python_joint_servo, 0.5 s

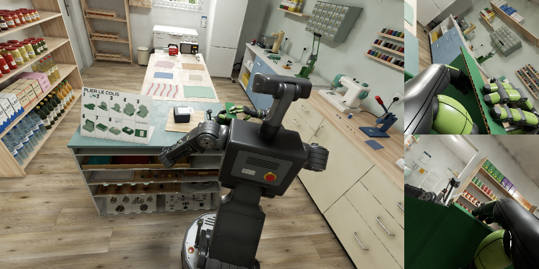R joints 48 11 -38 78 114 -69 -66, 460 96 1041, -15 73 -66, -14 65 75, 96, tips 15 -12 123, 21 105 124, 4 105 125, -13 107 122, -28 104 102. L joints 5 39 -18 118 61 -13 73, 488 116 1045, 28 -96 8, -96 -28 0, 96, tips 35 27 115, 21 -86 126, 4 -85 126, -17 -142 101, -37 -122 87. Torso joints 441. Base. Camera -583 192 1701, 77 7 -63, 19 -97 12
right.servo_j([0.846, 0.198, -0.672, 1.361, 1.982, -1.200, -1.144])
right.gripper.move(0.096)
right.move_thumb(0.015, -0.012, 0.123)
right.move_index(0.021, 0.105, 0.124)
right.move_middle(0.004, 0.105, 0.125)
right.move_ring(-0.013, 0.107, 0.122)
right.move_little(-0.028, 0.104, 0.102)
left.servo_j([0.095, 0.672, -0.318, 2.063, 1.062, -0.233, 1.269])
left.gripper.move(0.096)
left.move_thumb(0.035, 0.027, 0.115)
left.move_index(0.021, -0.086, 0.126)
left.move_middle(0.004, -0.085, 0.126)
left.move_ring(-0.017, -0.142, 0.101)
left.move_little(-0.037, -0.122, 0.087)
torso.move(0.441)
base.move(0.000, 0.000, 0.000)

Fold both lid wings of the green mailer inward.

right.servo_j([0.878, 0.257, -0.628, 1.402, 2.012, -1.248, -1.083])
right.move_index(0.021, 0.105, 0.125)
right.move_middle(0.004, 0.099, 0.127)
right.move_ring(-0.013, 0.106, 0.121)
right.move_little(-0.029, 0.104, 0.103)
left.servo_j([0.098, 0.691, -0.322, 2.060, 1.079, -0.221, 1.267])
left.gripper.move(0.095)
left.move_thumb(0.034, 0.028, 0.115)
left.move_ring(-0.017, -0.141, 0.101)
left.move_little(-0.037, -0.121, 0.087)
